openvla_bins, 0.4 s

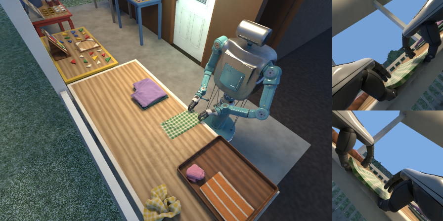R 218 -9 1527, -46 87 16, -40 -4 -92, 33, tips 16 22 124, 21 71 126, 4 71 125. L 295 68 1465, -69 63 35, 62 27 74, 35, tips 15 -23 125, 21 -72 126, 4 -72 126. Base. Camera 1970, 4 -64 -77

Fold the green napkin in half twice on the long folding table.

131 123 125 128 128 128 52 128 134 127 128 126 127 128 129 128 131 125 125 128 128 128 68 128 127 127 128 129 127 128 128 127 128 128 128
